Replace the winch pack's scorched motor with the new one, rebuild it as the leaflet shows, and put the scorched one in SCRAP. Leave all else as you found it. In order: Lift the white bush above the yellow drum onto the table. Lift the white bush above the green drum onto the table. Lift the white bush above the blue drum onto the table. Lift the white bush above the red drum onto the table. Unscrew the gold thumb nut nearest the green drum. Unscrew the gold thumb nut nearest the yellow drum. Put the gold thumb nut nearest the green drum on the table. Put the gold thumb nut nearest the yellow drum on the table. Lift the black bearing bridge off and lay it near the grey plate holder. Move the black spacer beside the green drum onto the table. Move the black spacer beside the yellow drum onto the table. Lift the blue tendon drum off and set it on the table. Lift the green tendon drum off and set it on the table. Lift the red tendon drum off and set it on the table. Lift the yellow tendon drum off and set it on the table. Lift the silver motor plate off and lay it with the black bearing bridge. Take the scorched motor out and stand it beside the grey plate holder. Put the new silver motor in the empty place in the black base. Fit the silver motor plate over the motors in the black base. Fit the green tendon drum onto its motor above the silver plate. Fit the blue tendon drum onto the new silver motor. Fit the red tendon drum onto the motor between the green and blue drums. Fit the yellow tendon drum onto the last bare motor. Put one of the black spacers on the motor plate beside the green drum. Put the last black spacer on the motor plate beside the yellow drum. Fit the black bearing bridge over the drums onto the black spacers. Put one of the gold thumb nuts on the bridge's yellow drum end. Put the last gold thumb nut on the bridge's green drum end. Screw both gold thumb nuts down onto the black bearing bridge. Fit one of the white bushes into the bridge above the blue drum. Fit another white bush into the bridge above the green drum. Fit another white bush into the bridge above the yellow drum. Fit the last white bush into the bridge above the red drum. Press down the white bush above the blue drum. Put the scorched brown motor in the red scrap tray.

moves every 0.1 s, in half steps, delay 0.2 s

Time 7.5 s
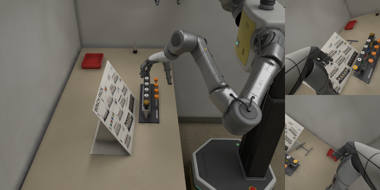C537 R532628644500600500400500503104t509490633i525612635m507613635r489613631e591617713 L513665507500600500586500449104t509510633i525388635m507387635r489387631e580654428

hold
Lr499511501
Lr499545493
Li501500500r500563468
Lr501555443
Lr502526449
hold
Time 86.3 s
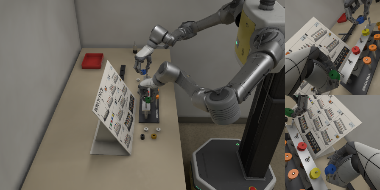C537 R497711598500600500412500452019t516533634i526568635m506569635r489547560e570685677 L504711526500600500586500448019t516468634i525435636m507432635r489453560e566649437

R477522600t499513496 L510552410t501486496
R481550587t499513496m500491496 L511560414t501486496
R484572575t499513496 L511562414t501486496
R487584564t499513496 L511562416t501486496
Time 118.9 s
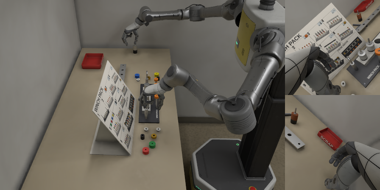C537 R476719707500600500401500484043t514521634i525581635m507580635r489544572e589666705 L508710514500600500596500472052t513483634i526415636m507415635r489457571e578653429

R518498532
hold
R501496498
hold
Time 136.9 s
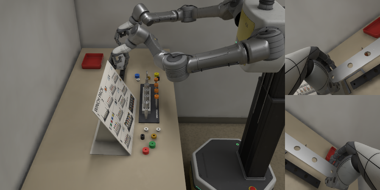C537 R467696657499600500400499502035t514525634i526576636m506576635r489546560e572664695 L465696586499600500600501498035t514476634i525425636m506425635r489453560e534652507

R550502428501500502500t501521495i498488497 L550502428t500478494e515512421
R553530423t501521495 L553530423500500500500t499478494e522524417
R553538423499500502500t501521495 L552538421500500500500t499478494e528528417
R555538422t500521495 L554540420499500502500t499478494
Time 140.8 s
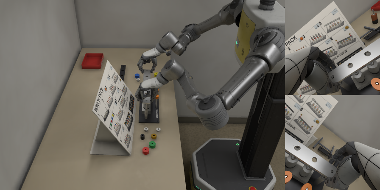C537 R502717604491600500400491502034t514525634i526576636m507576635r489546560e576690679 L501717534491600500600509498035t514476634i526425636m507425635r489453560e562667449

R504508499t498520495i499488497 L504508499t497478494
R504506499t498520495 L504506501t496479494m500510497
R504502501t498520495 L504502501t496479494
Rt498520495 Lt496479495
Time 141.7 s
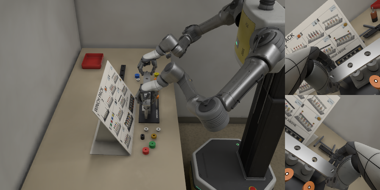C537 R503720604491600500400491502034t514525634i526576636m507576635r489546560e578691678 L501720534492600500600509498035t514475634i526425636m507424635r489453560e563669449

R500532500499500488500t497520495 L500534500501500487500t496479494i499513496
R500524500500500492500t498510498i499494499m500495499 L500526500500500492500t498489498i499507499m500505499
R500512500t500501500i500501500m500500501 L502512501t500499500i500499500m500500501
R502502501t500500499m500501500 Lt500501500m500499500e494494502
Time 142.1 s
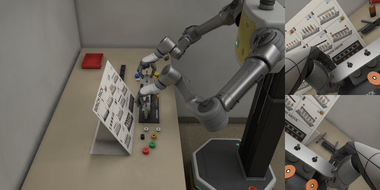C537 R502726604498600500400498502035t514525634i526576636m507576635r489546560e578692677 L501726534498600500600502498035t514475634i526425636m507425635r489453560e562670451

Rt500500499i500501500m500501500 Li500499500m500499500
Ri500501500m500501499 Li500499500m500499499
Rt500499501i500501500m500501500 Lt500501500
Rt499496501i500505500m500505500 Lt499505500i500495500m500495500
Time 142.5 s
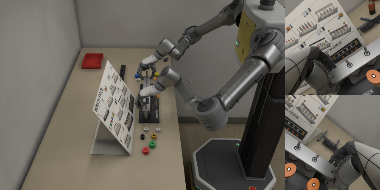C537 R502728604499600500400499502038t514523633i526578636m507578636r489546560e578693677 L501728534500600500600500498039t514477634i526423636m507422636r489453560e562670451

Rt499492501i500507500m500507500r500498505 Lt499508500i500492500m500493500r500502505
Rt499495500m500505500 L500498500t499505500i500494499r500503507
Rr500500507 Lr500503507
R502496499r500499506 L502496499r500501506
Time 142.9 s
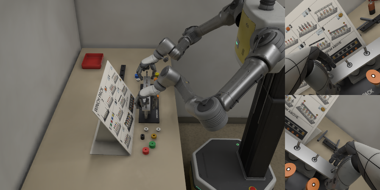C537 R502728604499600500400499502049t513518634i526583636m507584635r489545563e578693677 L501728534500600500600500498050t513483634i526416636m507417635r489455563e562670451

R502486499r500499505 L502486499
R502474499r500499504e486484502 L502470499r500500503
R502456501i500499500 L502448501
R501440504500498500500t500502500i500497500m500498500r500500501 L503434497499502498500t500498500i499502500m499502500
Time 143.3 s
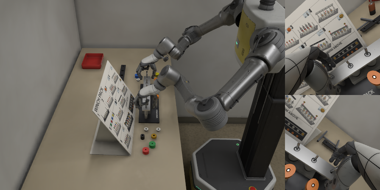C537 R502726604499600500400499502051t513517634i526585636m507584635r489544570e577693677 L501726534500600500600500498052t513484634i526415635m507415635r489456570e561669451

R496436514500494500500t501505500i500494500m500495500 L506436476499508498500t501495500i499505500m499505500
R489442526501488498500t500506499i499497499m500497499r500500499 L510450447500516500500t501495500
R482464545501478498500t500501500i500498500m500499500r500499500 L513478421500522500500t500499500i500500501m500501500
R473488560500470500500t500501500i500499500m500499500 L515508406502526499500t500493499i500502500m500503499r500500499e567450423
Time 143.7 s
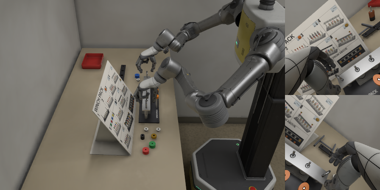C537 R501714607499600500400499499045t513520634i526581636m507581635r489544571e574687679 L501714530500600500600500494047t513481634i525418635m506418635r489457571e561662447

R471510566498468501500t500506500i500495500m500496500r500500499 L516532408502528499500t500499500i500501500m500501500r500500501e572462432
R471528566498470501500t500501500i500499500m500499500r500501500 L513546413500526500500t500496499i500503499m500502499r500500499e568476445
R472550562500474500500t500504500i500498500m500498500 L513556415500524500500t500502500i500501500m500500501r500500501
R475568557500476500500t500498500i500502500m500501500r500500501 L513558415500524500500
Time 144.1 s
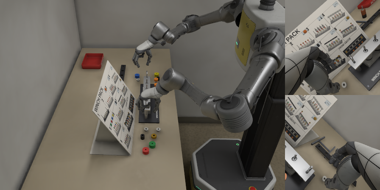C537 R495713619500600500403500477038t514524634i526578636m507579635r489543571e577678690 L504717511500600500597500474040t514477634i525420635m506421635r489457571e575652431

R477574552499476502500i500501500 L513558415500526500500
R479576552499476502500 L514556417502524499500
R483564544499482502500 L512546432502518499500
R488546532499488502500 L509534450500514500500
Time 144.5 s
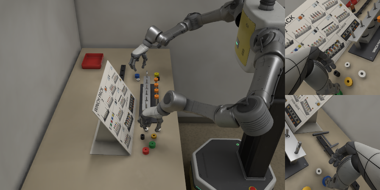C537 R490728631500600500409501459040t514523634i526579636m507579635r489544571e582677695 L507730492500600499590499456041t514478634i525421635m506421636r489457572e587648423

R495524518500494500500 L505518474500508500500
R500506506500498500500 L504504493
hold
hold
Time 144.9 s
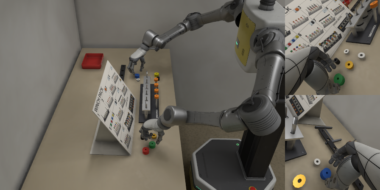C537 R487736637500600500412500452040t514523634i526579636m507579635r489543571e583676696 L508736483500600500585500448041t514478634i525421635m506421636r489457572e591645421

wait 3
L501498502
hold
hold
R502514499 L502514501
R502530499t500501500i500498500m500499500e495508491 L502530501t500499500i500502500m500503499
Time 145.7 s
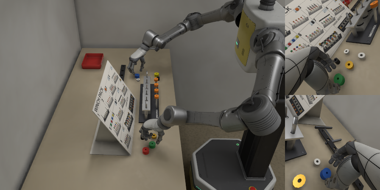C537 R487736636500600500412500452040t514523634i526579636m507579635r489543571e583677696 L508736483500600500586500448041t514478634i525421635m506421636r489457572e591645421

R502536499t501505500i500494500m500496500e497512488 L502536501t501496501i500505500m500506500
R502530499 L501530502
R504518499i500494500m500496500 L502518501t501496500i500505500m500505500
Rt501503500i500494500m500496500 Lt501495500i500505500m500506500
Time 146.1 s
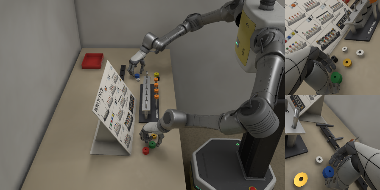C537 R487741636500600500412500452037t514524634i526577636m507578635r489543571e583678695 L508741483501600500586500448038t514477634i525423635m506423635r489457572e590649422

Rt500503500i500494500m500496500 L502498501t501495500i500505500m500506500
Rt500503500i500494500m500496500 Li500505500m500505500
Rt501503500i500494499m500496500 Lt501495500i500505500m500506500
Rt501504500i500494499m500496500 Lt500500499i500505500m500500499
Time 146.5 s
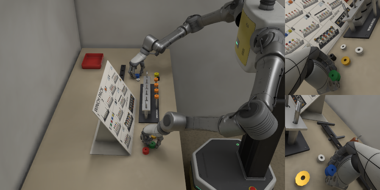C537 R487744636500600500412500452026t515529634i526569636m507573635r489543571e584680694 L508744484500600500586500448025t515471634i525429635m506431636r489457572e590652422

Rt500499500i500499500m500495500 Lt500501500i500505500
Rt500501500m499500500 Lt501495499i500501500m500503499r500500499
Rt501506498i499498499m500499499r500500499 Lt501488498i500502499m500506499r500500497
Rt501513497i499495498m500497498r500500497 Lt501488498
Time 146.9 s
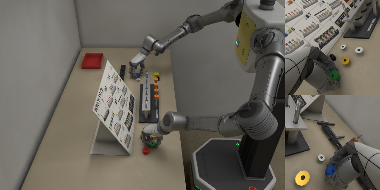C537 R487744636500600500412500452021t515530634i526565635m507569635r489543571e584680694 L508744484500600500586500448022t515471634i525434636m506432635r489457572e590652422

Rt501509498i499496499m500497499 Lt501491498i499503499r500500497
Rt500508499i499495499m500496499r500500497 Lt501490498i499504499m500507498r500500497
R502496499t500508498r500500497 L502496501t501489497i499505498m500507497r500500497
R502480499t500510498i499494498m500494498r500500497 L502480501t501489497r500500497
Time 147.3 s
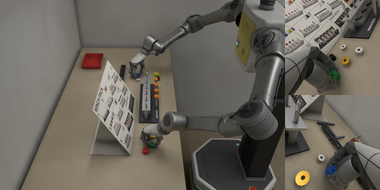C537 R487744636500600500412500452019t516532634i526565635m507569635r489544569e584680694 L508744484500600500586500448020t515469634i526434636m507432636r489457569e591652422

R503456497t501511497i499493498r500500497 L502460506t501489497m500507497r500499497
R509430479t500511497r500501497 L499442534t501489497i499504499r500499497
R513412457t501511497r500501497 L496432566e468480511
R514404446t501512497m499494498r500501497 L494430581t501488497m499508497r500499497e461484515
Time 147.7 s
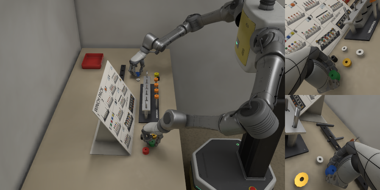C537 R487739636500600500412500452018t515532634i526564635m507568635r489544566e583678695 L508740484500600500586500448019t515469634i525435635m507433636r489456565e591649422

R517408441t501514497i498493498m499493498r500501497 L493434585t501487497e454490521
R519418428t501514496 L492434588t501486496i499506498m499509496r500499498
R522434417t501514496r500501499 L494434589t501485496r500499499
R525462406t500514496i499492497m500493497r500501499 L495442591t501485496
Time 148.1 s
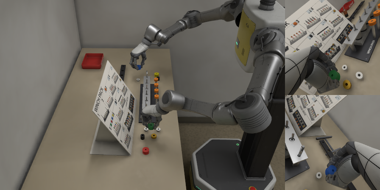C537 R490720625500600500412500452018t515532634i526564636m507568635r489545562e579672696 L506725500500600500586500448019t515469634i525434635m506433636r489455561e584645424

R529486396t500513496 L492450596t501485496r500499499
R528498392t500513496 L491468600t501485496
R528498392t500514496 L492486604t501485496
R530498392t500514496i499494498e458522427 L491494609t501488497i500504499e430532574
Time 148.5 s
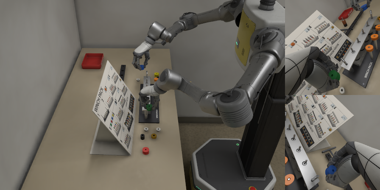C537 R495711605500600500412500452017t516532634i526564635m507568635r489546560e571675687 L504713520500600500586500448019t515468634i525435635m506433636r489454560e572646432

R529502398t500514496 L494500602t500490498i500503499m500507497e436528576
R521518428t500514496 L498518573t501488497i500504499m500508497
R514534461t500514496 L499534540t501487496m500509496
R508526483t500514496 L502526516t501485496i499505498
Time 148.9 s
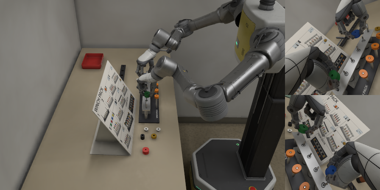C537 R501712581500600500412500452017t515532634i526563635m507568635r489546560e562680671 L502712543501600500586499448019t515469634i526435635m506433636r489453560e557653447

Rt500514496 Lt501485496m500510496
R502498501t500514496 L502498499t501485496
Rt500514496 Lt501486496
Rt500514496 Lt501486496i499505499
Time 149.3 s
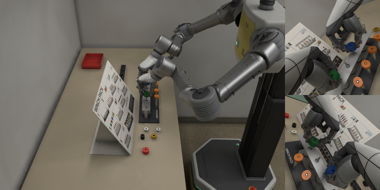C537 R502717576500600500412500452017t515532634i526563635m507568635r489546560e562684667 L502717548501600500586499448018t515468634i526435635m507433636r489453560e555658452

Rt500514496 Lt501486496
Rt500514496 Lt501488497i499504499m499509496
R501498502t500514496 L502498499t501488497
Rt499514496 Lt500490498i499503499m500508497
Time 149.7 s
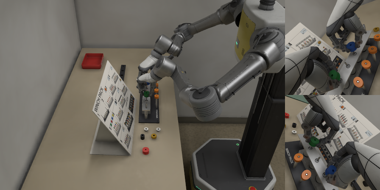C537 R502717576500600500412500452017t515532634i526563635m507568635r489546560e562684667 L502717548500600500586500448018t515468634i526435635m507433636r489453560e555658452

R502498501t499514496 L502498499t500490498
Rt499514496 Lt500490497
Rt499514496 Lt501489497
R502500499501500504500t499514496 L502500501497500505500t501489497
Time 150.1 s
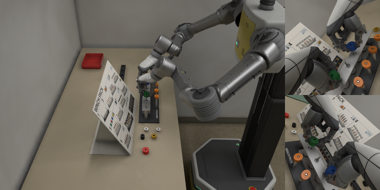C537 R502717576500600500412500452017t515532634i526563635m507568635r489546560e562684667 L501717548500600500586500448019t515469634i525435635m507433636r489453560e555658452

R503502497501500510500t499514496 L502504501495500512500t501489497m499508496
R503506497499500511500t499514496 L502508501498500513500t501489497
R504512499t499514496 L502512501t501490498
R502512499t499514496 L502510501t501490498
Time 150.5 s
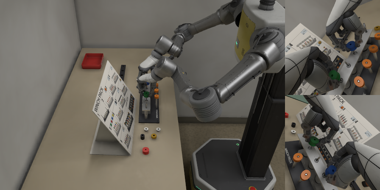C537 R502717576496600500412497452017t515532634i526563635m507568635r489546560e563685667 L501717548496600498586502448019t515469634i525435635m507433636r489453560e556659452

Rt499514496 Lt501490498
Rt499514496 Lt501489498
Rt499514496 L502500501t501489498
Rt499514496 Lt501489498
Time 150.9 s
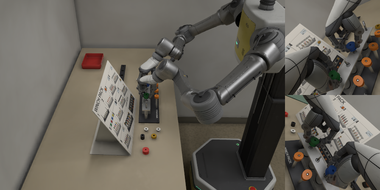C537 R502719575494600500412495452017t515532634i526563635m507568635r489546560e564687667 L501719548493600498585505448019t515469634i525435635m506433635r489453560e557662452

Rt499514496 Lt501489497i500502499
R502500501t499514496 L502500499t500489497
R502510501t499514496 L502510499t500489497
R502520501t499514496 L502520499t500490498
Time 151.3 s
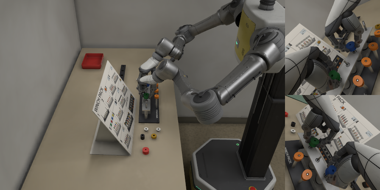C537 R502719575494600500412495452017t515532634i526563635m507568635r489546560e564687667 L501719548493600498585505448019t515469634i526435635m506433635r489453560e557662452

R502524499t499514496 L502524501t500490498
R502522501t499510498i499495499m500495498 L502520501t500492498m500507497
R502514501t500504499i500498499m500498499 L502512499t500497499i500501500m500502499
Rt500499500i500501500m500501500 L502504499t500500499i500499500m500499500
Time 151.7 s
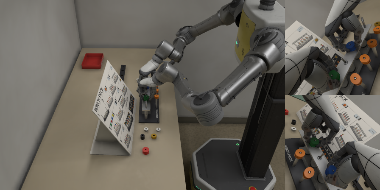C537 R502724575494600500412495452017t515532634i526563635m507568635r489546560e566689666 L501724548493600498585505448019t515469635i526434635m506433635r489453560e557665453

Lt500501500
R502500499t500499500i500501500m500501500 Li500499500m500499500
Rt500499500i500501500 Lt500501500i500499500m500499500
Rt500497500i500503500m500503500 Lt499503500i500497500m500497500
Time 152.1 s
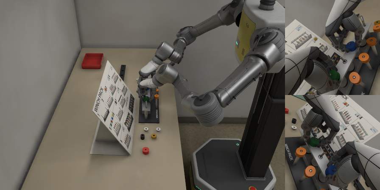C537 R502725575494600500412495452021t515530634i526565636m507569635r489546560e566689666 L501725548493600498585505448022t515470634i526433635m507431636r489453560e558666453

Rt499493500i500510500m500506500r500499503 Lt499507500i500492500m500493500r500501503
Rt498489500i500515500m500508500r500498506 Lt498510500i500490500m500492500r500501505
Rt498489500i499515499r500498508 L502500501t498510500r500501507
Rt499495500i499506500r500498507 L502500501r500501506
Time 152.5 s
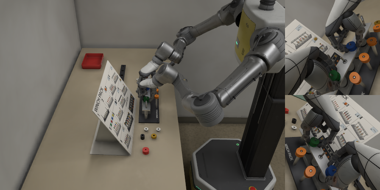C537 R502725575494600500412495452030t515526634i526571635m507574635r489546561e566690666 L501725548493600498585505448031t515474634i526428635m507426636r489454561e558666453

R502496501t500501500i499499500r500499505 L502496501t500499500r500501505
R502484501t501505500r500500503 L502484501t501496500r500502504
R502468501t500503500i500499500m500501500r500500502 L502468499t501497500i500498501m500499500r500501503e489474499
R502446501 L501442498498500501500
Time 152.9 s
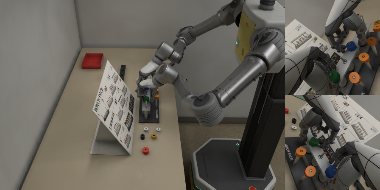C537 R502725575494600500412495452043t514520634i525580635m507578635r489543570e566690666 L501725548493600498585505448042t514480634i526422635m507422636r489456569e558666453

R505432509 L501426489i500499500
R513446544 L501446452499500498500
R523474581501498498500e525470574 L500476411501500498500
R528490600501500496500e544472589 L500494392501500498500
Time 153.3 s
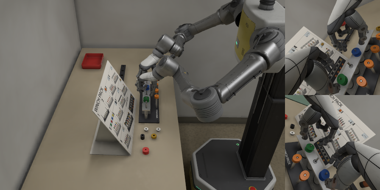C537 R503713577494600500413494452041t514522634i525579635m507579635r489543571e564685668 L501713546493600498585505448041t514478634i526421636m507421636r489456571e556658451

R528496604e556472588 L500500390501500496500
R528500604499500496500 L498512392
R528502604 L500526396501500498500
R527510603501500496500 L498540399501500498500
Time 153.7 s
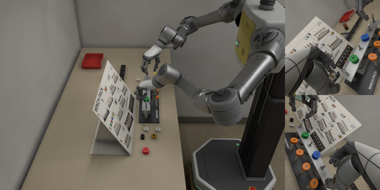C537 R508711599496600500413496452041t514522634i525579635m507579635r489543571e573679685 L501712522495600499585503448041t514478634i526421635m507421636r489456571e568649436

R526522599 L499548401e543482469
R523544587501500498500 L499552402499500498500
R522564577501500498500 L500552404499500496500
R518576572 L500552404
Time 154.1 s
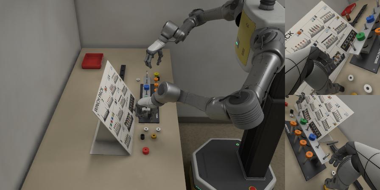C537 R514715620498600500413498452041t514522634i525579635m507579635r489543571e589672702 L500721500497600499585502448041t514478634i526421635m507421636r489456571e580644426

R517578568499500498500 L498550407501500498500
R516566556 L500542421
R514548544 L501530439
R508524523 L501516466
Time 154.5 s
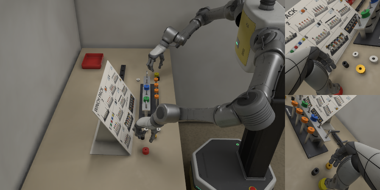C537 R518731636500600500413499451041t514522634i525579635m507579635r489543571e602672709 L500733480500600500585500448041t514478634i526421635m507421636r489456571e586642423

R504508507502500499500 L501504489
hold
hold
hold
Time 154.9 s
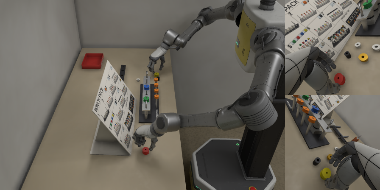C537 R519736640500600500413500451041t514522634i525579635m507579635r489543571e607672710 L500736473499600500585500448041t514478634i526421635m507421636r489456571e587641422

hold
R502496499
L503498503
R502498499
hold
